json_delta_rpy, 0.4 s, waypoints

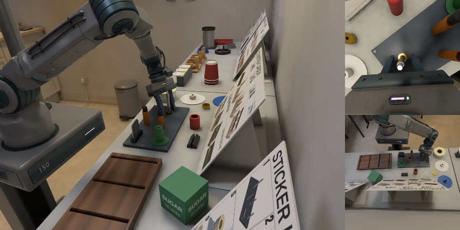R 371 373 788, 32 -16 -93, -43 -90 0, 46. Camera 745 -404 1235, -37 80 -48, 92 38 -6

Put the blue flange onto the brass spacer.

{"arm": {"position": {"x": 0.0, "y": 0.3, "z": 21.0}, "rotation": {"roll": 0.1, "pitch": 0.0, "yaw": 0.0}}}
